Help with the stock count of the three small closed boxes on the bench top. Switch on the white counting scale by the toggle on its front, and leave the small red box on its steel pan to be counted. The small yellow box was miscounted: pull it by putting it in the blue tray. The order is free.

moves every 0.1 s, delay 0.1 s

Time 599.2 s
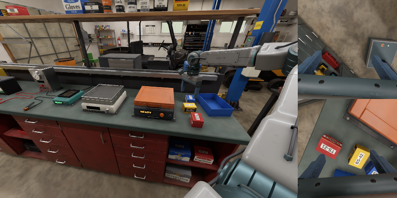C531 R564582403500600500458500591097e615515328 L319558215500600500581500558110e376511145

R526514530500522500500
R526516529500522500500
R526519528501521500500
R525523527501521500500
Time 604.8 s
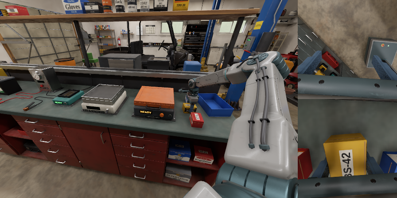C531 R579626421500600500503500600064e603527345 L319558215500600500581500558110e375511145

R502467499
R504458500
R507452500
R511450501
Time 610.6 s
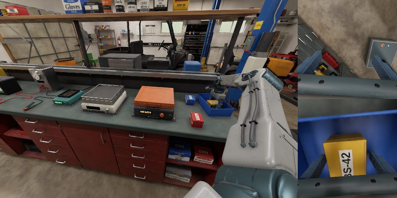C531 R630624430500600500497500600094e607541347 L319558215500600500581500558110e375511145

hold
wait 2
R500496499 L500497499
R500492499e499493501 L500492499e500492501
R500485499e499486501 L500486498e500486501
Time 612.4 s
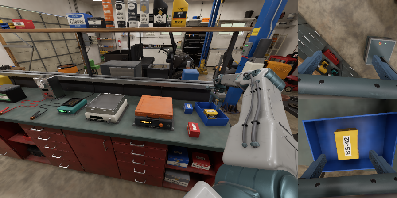C531 R630623430500600500497500600094e608541346 L319556215500600500581500558110e376509145

R500469498e499471501 L500470498e500470501
R500469499e499471501 L500470498e500469502
R500470499e498471501 L500471498e500470501
R500469499e498471501 L500470498e500469501
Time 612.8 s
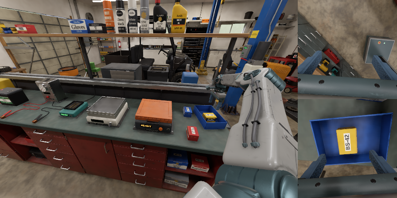C531 R630623430500600500497500600094e608541346 L319556215500600500581500558110e376509145

R500469498e499471501 L501470498e500470501
R500470498e499471501 L501471498e500470501
R500469498e499471501 L501470498e500469502
R500470498e499471501 L500471499e500470502
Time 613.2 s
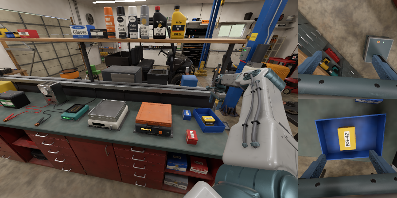C531 R630623430500600500497500600094e608541346 L319556215500600500581500558110e376509145

R500470498e498471501 L500471499e500470502
R500470498e498471501 L500471499e500470501
R500472499e498472502 L500473498e499472500
R500475499e497473503 L500476498e498475499
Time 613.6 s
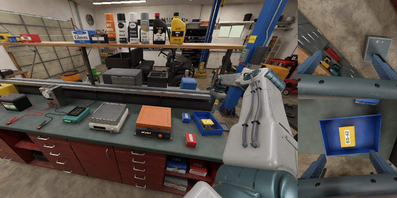C531 R630623430500600500497500600094e608541346 L319557215500600500581500558110e376509145

R500481498e497479503 L500482498e498481500
R500487498 L500488498
R500493498
hold
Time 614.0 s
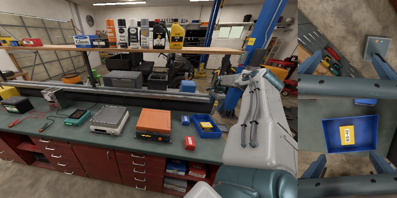C531 R630624430500600500497500600094e608541347 L319558215500600500581500558110e375511144

hold
hold
hold
hold
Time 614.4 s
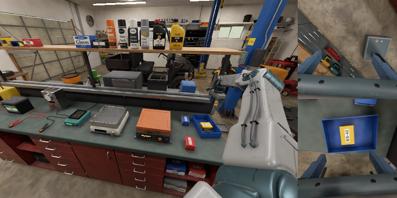C531 R630624430500600500497500600094e608541346 L319558215500600500581500558110e375511144

R499500499
R497505499502501501500
R495511501504502502500
R491519502506503504500
R488526503508504506500
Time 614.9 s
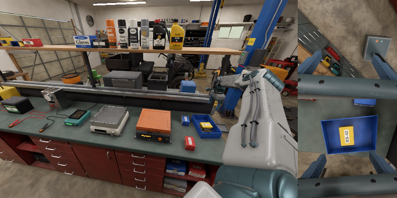C531 R629626430499600502498498600094e608542346 L319558215500600500581500558110e376511144

R483533504511506508500
R478538504513508510500
R473542503515511512500
R468544502516513514500
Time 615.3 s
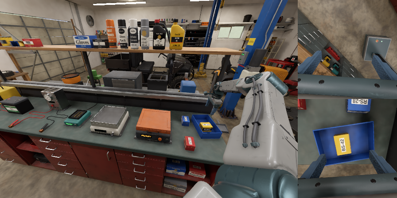C531 R624636432492599512504488599094e611544344 L319558215500600500581500558110e375511144

R464544501517516515500
R460542499518519517500
R458539496519522519500
R457534492518524520500
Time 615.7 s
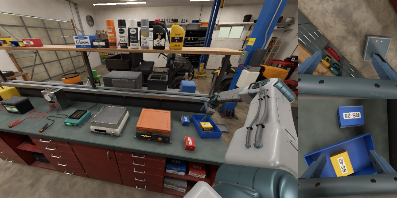C531 R613651433480593531523473594094e617549340 L319558215500600500581500558110e375511144

R457529488518527521500
R458524484517529522500
R460519480515531522500
R463514476514532522500e517525479
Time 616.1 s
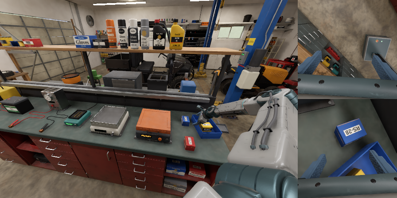C531 R602661431474581552550465579094e624557333 L319558215500600500581500558110e375511144

R468510472512533521500e516525478 L500500499
R473506467510533520500e516527476 L500500499
R478503464508532518500e515526477
R482501461506531517500
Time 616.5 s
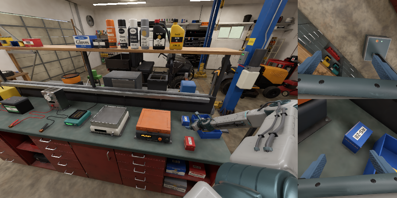C531 R589666422480565574584473547094e629565327 L319558215500600500581500558110e375510145

R486500460505530515500
R489498460503528514500
R491497462502525512500
R493497464501522510500
